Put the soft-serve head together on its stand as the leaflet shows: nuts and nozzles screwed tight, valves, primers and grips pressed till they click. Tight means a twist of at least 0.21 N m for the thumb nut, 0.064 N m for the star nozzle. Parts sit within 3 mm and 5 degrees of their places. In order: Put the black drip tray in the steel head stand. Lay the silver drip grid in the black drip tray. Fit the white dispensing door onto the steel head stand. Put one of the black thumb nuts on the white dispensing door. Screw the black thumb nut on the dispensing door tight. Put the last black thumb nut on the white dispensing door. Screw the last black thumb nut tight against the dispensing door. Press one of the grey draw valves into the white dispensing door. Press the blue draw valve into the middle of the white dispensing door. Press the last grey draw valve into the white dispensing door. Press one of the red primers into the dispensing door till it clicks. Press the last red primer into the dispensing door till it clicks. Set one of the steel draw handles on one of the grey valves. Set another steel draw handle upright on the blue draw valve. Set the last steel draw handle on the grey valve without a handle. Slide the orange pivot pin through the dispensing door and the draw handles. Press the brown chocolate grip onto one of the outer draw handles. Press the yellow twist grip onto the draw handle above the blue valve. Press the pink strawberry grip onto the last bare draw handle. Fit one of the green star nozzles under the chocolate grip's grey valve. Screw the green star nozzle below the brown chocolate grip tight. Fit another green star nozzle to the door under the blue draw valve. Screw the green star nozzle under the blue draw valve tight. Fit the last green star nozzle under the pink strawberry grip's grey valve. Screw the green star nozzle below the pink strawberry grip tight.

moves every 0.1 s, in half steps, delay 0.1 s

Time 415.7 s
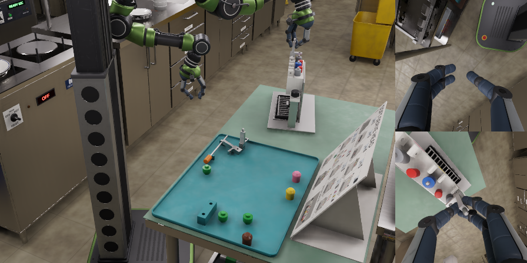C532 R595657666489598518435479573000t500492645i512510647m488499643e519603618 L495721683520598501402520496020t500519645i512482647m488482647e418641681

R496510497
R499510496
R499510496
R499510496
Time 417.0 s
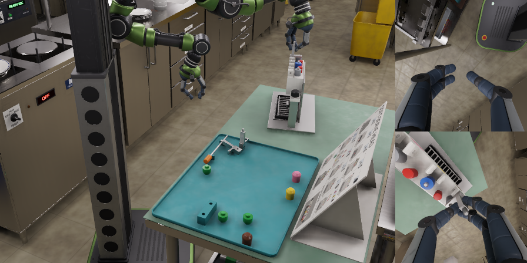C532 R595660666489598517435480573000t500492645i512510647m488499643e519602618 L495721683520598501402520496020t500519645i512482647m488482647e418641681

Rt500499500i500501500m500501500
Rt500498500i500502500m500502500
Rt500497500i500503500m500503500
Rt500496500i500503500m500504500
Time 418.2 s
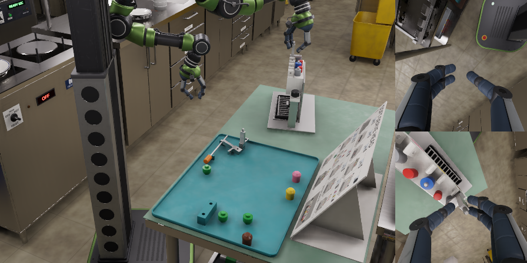C532 R595659666489598517435480573022t500480645i512520647m488519646e519602618 L495721683520598501402520496020t500519645i512482647m488482647e418641681

R494436499
R476434486
R451446469
R429474455
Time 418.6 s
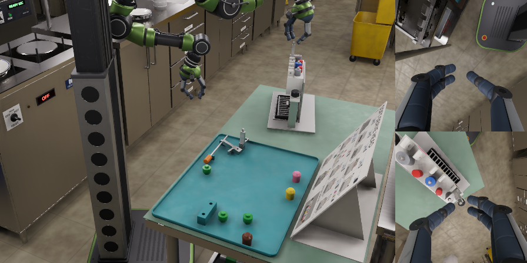C532 R593649665490598517435480573022t500480645i512520647m488519646e518603618 L495721684520598501402520496020t500519645i512482647m488482647e418641681

R420496447
R425512452
R440518461
R462516475
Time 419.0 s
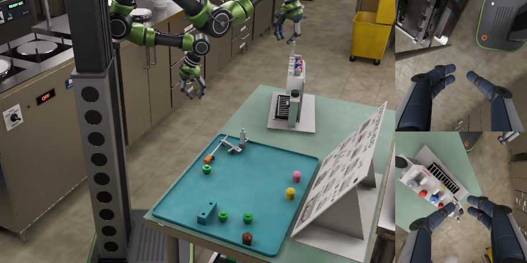C532 R581648657490598517435480573022t500480645i512520647m488519646e510616613 L495721683520598501402520496020t500519645i512482647m488482647e418641681

hold
hold
hold
hold
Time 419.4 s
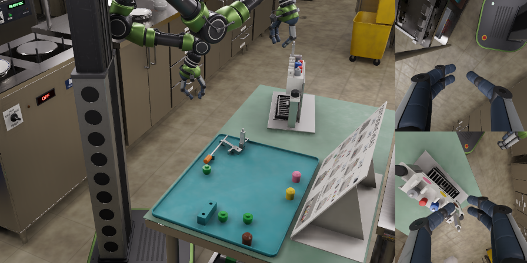C532 R578650655489598517435480573022t500480645i512520647m488519646e506621610 L495721683520598501402520496020t500519645i512482647m488482647e418641681

hold
B500502500
B500509499
B501521499
B502533498
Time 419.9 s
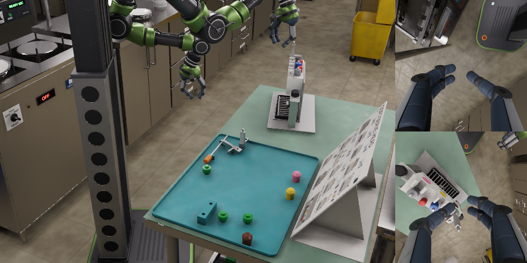C532 R578650655489598517435480573022t500480645i512520647m488519646e506621612 L495721684520598501402520496020t500519645i512482647m488482647e418641682

B502543497
B502550497
B502554497
B502555497
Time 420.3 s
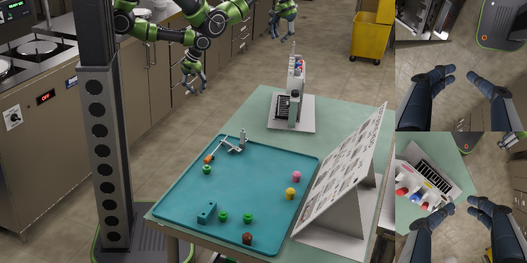C532 R579650672489598517436480574022t500480645i512520647m488519646e507621628 L497721701520598501402520497020t500519645i512482647m488482647e420641699

B502553496
B502548497
B502541497
B502531498
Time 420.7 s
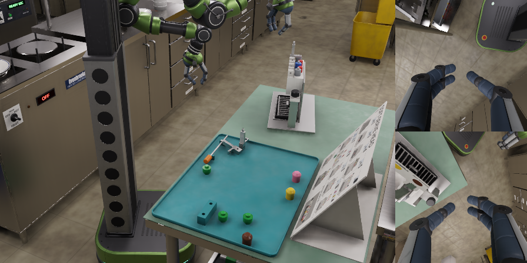C532 R580650694490598517436480575022t500480645i512520647m488519646e508621650 L498722724520598500402520498020t500519645i512482647m488482647e421641722

R497498493 B501520499
hold
hold
hold
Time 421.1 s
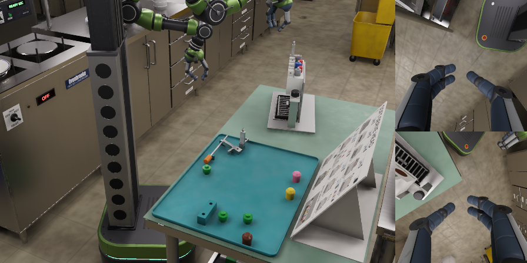C532 R581650703490598517437480575022t500480645i512520647m488519646e508621659 L499722733520598500402520498020t500519645i512482647m488482647e422641732

hold
hold
hold
hold
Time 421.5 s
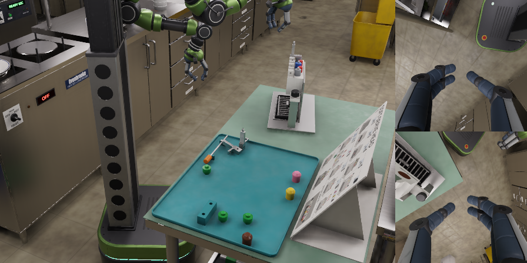C532 R581650701490598517437480575022t500480645i512520647m488519646e508621659 L499721732520598501402520498020t500519645i512482647m488482647e422641731

hold
hold
hold
R487504479503504496500
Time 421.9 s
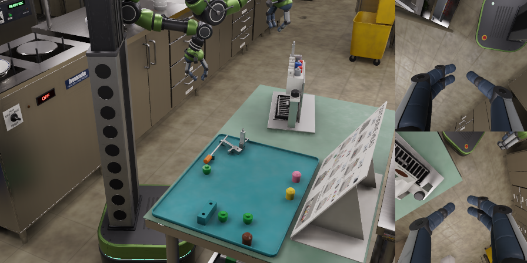C532 R581650703490598517437480575022t500480645i512520647m488519646e508621659 L499722733520598500402520498020t500519645i512482647m488482647e422641731

R480510464503508492500
R469518437506516487500
R460524418507522481500
R451532398510528475500
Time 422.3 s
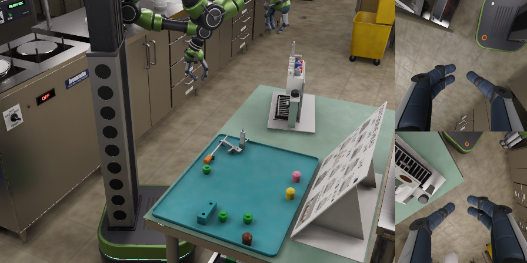C532 R579652697494598519439481577022t500480645i512520647m488519646e505626655 L499721732520598500402520498020t500519645i512482647m488482647e422641731

R445538387511530473500
R442540384513534472500
R441540386511536473500
R441542386508538479500
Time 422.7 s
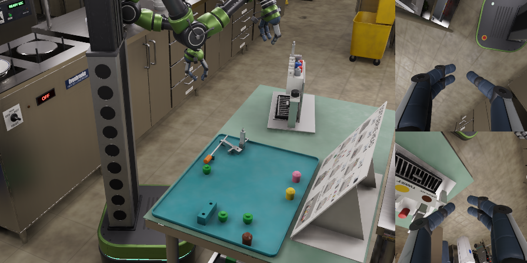C532 R571658680513596525451484585022t500480645i512520647m488519646e488639641 L499721732520598500402520498020t500519645i512482647m488482647e422641731

R442544382505540485500
R444546384502544490500
R443546386499544494500
R443544386499546494500
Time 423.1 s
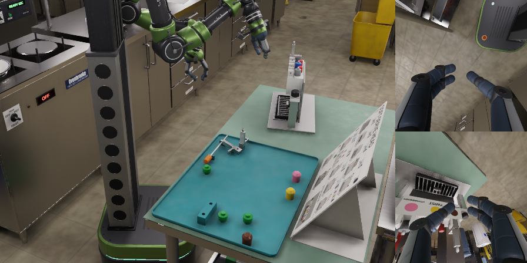C532 R562665660529593525470484594022t500480645i512520647m488519646e469646629 L499721732520598500402520498020t500519645i512482647m488482647e422641731

R444544382497546493500
R444542382497546493500
R444542382495546495500
R442542382495546495500
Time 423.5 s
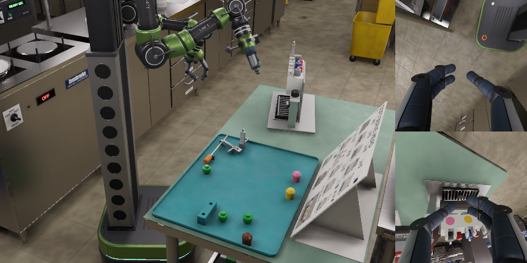C532 R553673639538591515496486599022t500480645i512520647m488519646e454648621 L499721732520598500402520498020t500519645i512482647m488482647e422641731

R440544382495546495500
R442546384493546495500
R443548386492546499500
R446548385493544507500
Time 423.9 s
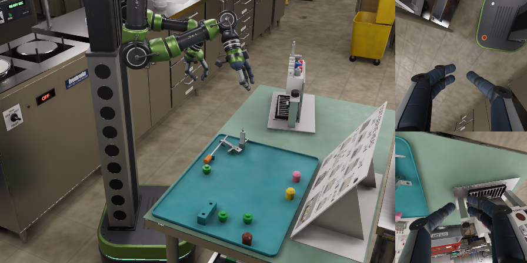C532 R544680619543590502522487597022t500480645i512520647m488519646e441647619 L499721732520598500402520498020t500519645i512482647m488482647e422641731

R447548385495542515500
R447550385496540522500
R451552388498538524500
R454550394500534524500
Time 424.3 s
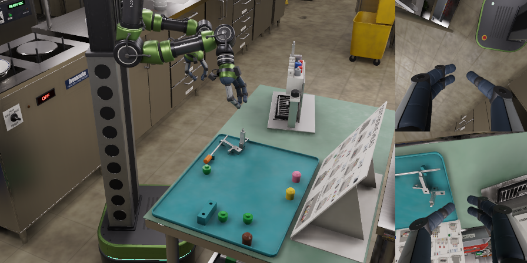C532 R535689599536593489546492588022t500480645i512520647m488519646e437646622 L499721732520598500402520498020t500519645i512482647m488482647e422641731

R458548403502530521500
R465546423501522516500
R474542442500514510500
R486528467
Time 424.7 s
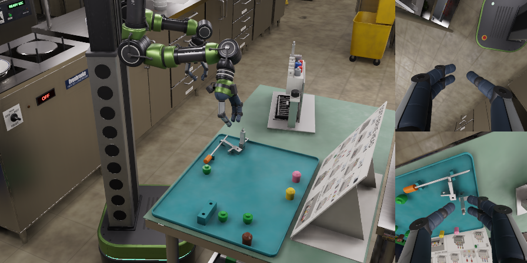C532 R527698582522596485562498578022t500480645i512520647m488519646e442647624 L499721732520598500402520498020t500519645i512482647m488482647e422641731

hold
hold
hold
hold
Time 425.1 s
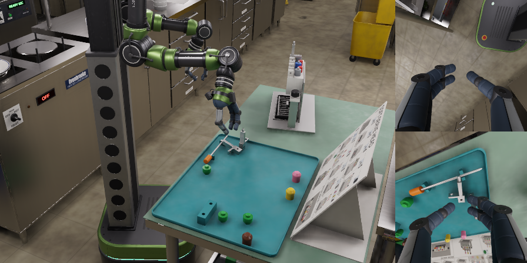C532 R526701577519597484564500577022t500480645i512520647m488519646e443647625 L499721732520598500402520498020t500519645i512482647m488482647e422641731

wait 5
R498500502
R499500504
hold
hold
hold
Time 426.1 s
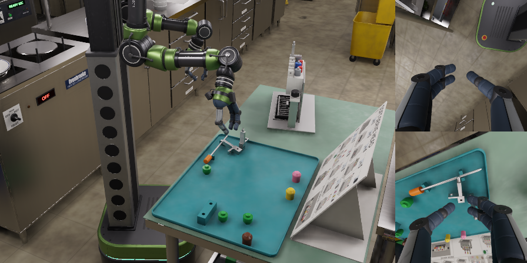C532 R526701578519597484564500577022t500480645i512520647m488519646e443647625 L499721732520598500402520498020t500519645i512482647m488482647e422641731

R495512503502502500500
R493528505
R491546504504502501500
R493556503504502499500
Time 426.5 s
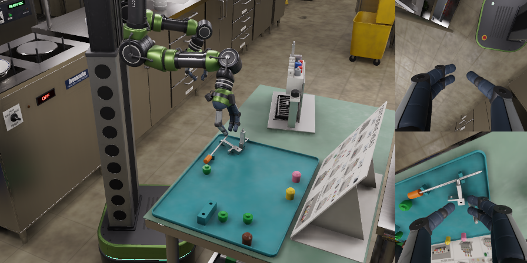C532 R525704578519597484565500576022t500480645i512520647m488519646e443647625 L499721732520598500402520498020t500519645i512482647m488482647e422641731

R498560500
R503556496
R503544494
R503530494
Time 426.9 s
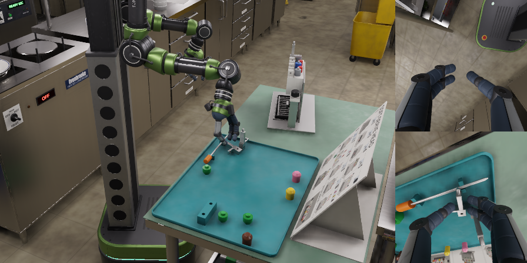C532 R525714578519597486566498575022t500480645i512520647m488519646e444647625 L499721732520598500402520498020t500519645i512482647m488482647e422641731

R501516496
hold
R500502500
hold
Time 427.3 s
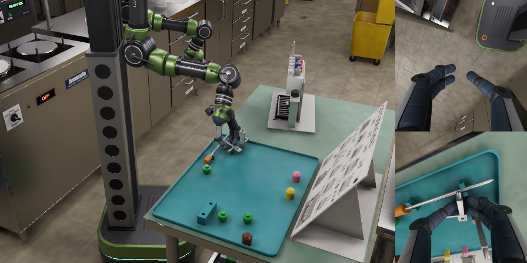C532 R526717577519597486566498575022t500480645i512520647m488519646e445647624 L499721732520598500402520498020t500519645i512482647m488482647e422641731

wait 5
R498498500498500500500t500505500i500494500m500496500
R498500498
Rt500505500i500494500m500496500
Rt500505500i500494499m500496500
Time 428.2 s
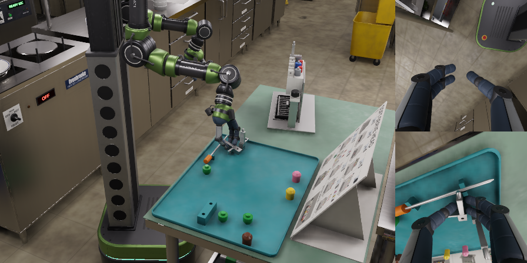C532 R526717577519597485565498576015t500484645i512515647m488516646e445647624 L499721732520598500402520498020t500519645i512482647m488482647e422641731

Rt500505500i500494499m500496500
R498498500t500505500i500495500m500496500
R498494502t500499500i500501500m500496500
R498486502t500501499i500499499m500501500
